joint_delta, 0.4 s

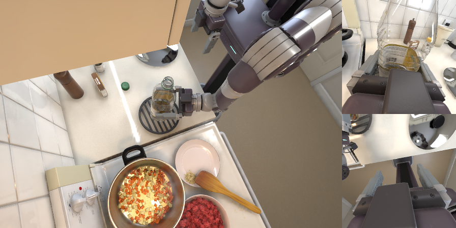R joints -42 9 7 124 0 39 42, 287 12 224, 0 0 -100, 0 -100 0, 94. L joints 14 35 54 99 -36 -87 -5, 502 167 123, 91 -37 -17, -38 -93 0, 94. Torso joints 829. Camera 643 380 706, -26 -25 -93, -91 38 16

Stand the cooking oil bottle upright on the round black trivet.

R500500500500500500500500 L592396519626420529459500
